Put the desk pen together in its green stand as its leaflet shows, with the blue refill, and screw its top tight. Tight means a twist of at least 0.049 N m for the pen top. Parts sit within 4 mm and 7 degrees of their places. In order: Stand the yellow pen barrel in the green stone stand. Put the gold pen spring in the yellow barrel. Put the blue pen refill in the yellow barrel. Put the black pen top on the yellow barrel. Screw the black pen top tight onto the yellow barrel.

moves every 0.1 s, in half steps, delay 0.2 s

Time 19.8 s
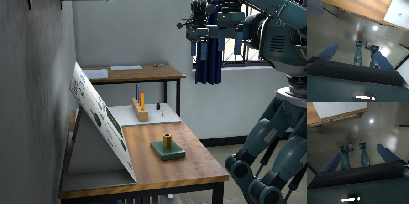C515 R549551615500600500477500597110e553526685 L563533530500600500478500597110e614511485

hold
B502502502
B509507507
B517514514
B526521521
B533527526
B538531530
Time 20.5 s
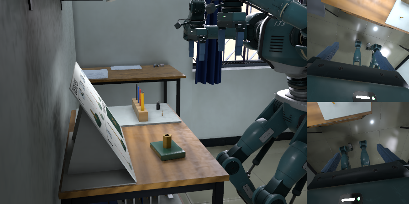C515 R544551605500600500473500596110e545526674 L561533520500600500474500597110e614511477

B540534533
B542536535
B542535535
B540533533
B535530530
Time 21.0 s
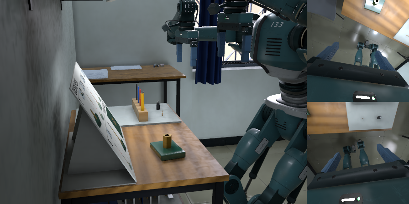C515 R529551568500600500461500592110e522526637 L557533486500600500462500593110e614511450

B530526525
B523520520
B516513513
B507505506
hold
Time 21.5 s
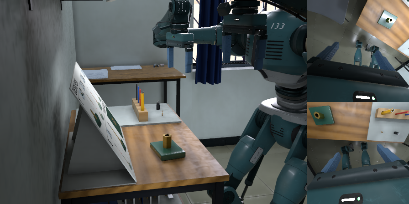C515 R522551541500600500454500589110e509526609 L556534462500600500454500589110e617511431

hold
hold
hold
hold
hold
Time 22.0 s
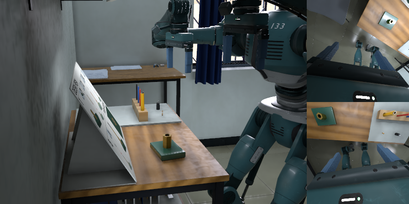C515 R521551541500600500453500588110e508526609 L556533462500600500454500589110e617511431

R485506511500504500460e500492521
R468514525500508500460e502484544
R448524540500510500460e508476565
R433530551500514500460e512470576
R425532557500516500460e518468578
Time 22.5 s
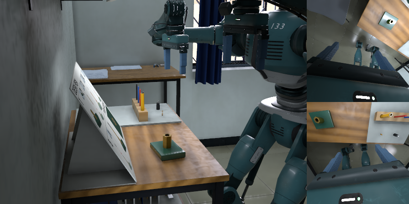C515 R515554546500600500458500591091e509523617 L556533462500600500454500589110e617511431

R424532559500516500463e517488564
R424534559500516500500e516510553
R424534556500516500500
R429538553500518500500
R437538546500516500500
